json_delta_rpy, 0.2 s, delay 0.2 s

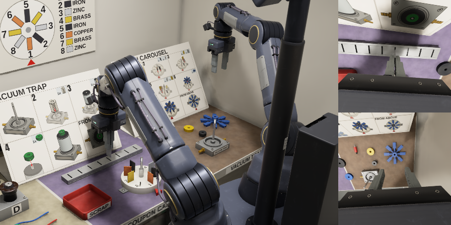R 546 -471 241, 0 0 -100, 0 -100 0, 50. L 573 54 75, 0 0 -100, -3 -100 0, 2. Base. Camera -566 938 930, 62 -64 -45, -70 -71 5

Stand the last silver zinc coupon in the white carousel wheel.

{"left": {"position": {"x": -41.4, "y": 5.3, "z": 6.4}, "rotation": {"roll": -0.1, "pitch": 0.3, "yaw": -8.2}, "grip": 0.00}}
